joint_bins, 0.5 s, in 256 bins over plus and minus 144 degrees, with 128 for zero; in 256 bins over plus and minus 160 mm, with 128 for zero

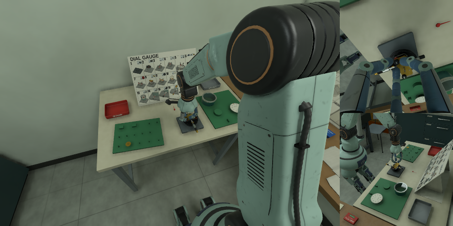R joints 1 18 109 -7 42 57, 446 -28 88, 3 -8 -100, 61 -79 8, 18, tips 0 -17 147, 15 8 147, -15 8 146. Torso joints 255. Base. Head -17 50. Camera 47 188 649, 62 -19 -77, -29 -96 0

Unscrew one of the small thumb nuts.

128 128 128 128 127 185 32 128 128 128 128 128 128 128 128 128 128 128 128 128 128 128
